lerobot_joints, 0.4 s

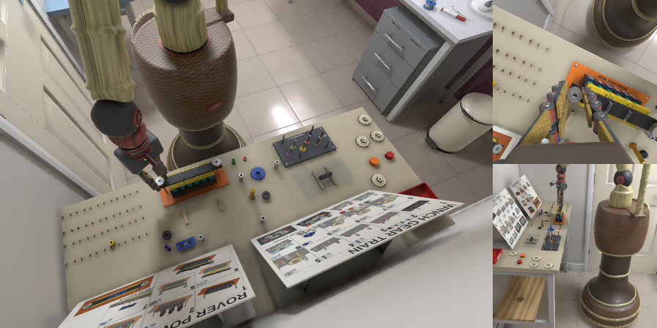R joints 39 11 38 98 -1 32 127, 421 -316 107, 0 0 -100, -26 97 0, 23. Torso joints 250. Base. Camera 812 -298 774, -38 29 -88, 57 82 2
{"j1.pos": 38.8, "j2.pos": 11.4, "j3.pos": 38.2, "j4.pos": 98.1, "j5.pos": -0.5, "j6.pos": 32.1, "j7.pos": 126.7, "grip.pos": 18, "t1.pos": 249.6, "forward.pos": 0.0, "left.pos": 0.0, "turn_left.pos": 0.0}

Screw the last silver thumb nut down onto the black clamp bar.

{"j1.pos": 38.7, "j2.pos": 11.6, "j3.pos": 38.1, "j4.pos": 97.9, "j5.pos": -0.2, "j6.pos": 32.4, "j7.pos": 167.8, "grip.pos": 0, "t1.pos": 249.6, "forward.pos": 0.2, "left.pos": 0.0, "turn_left.pos": 0.0}
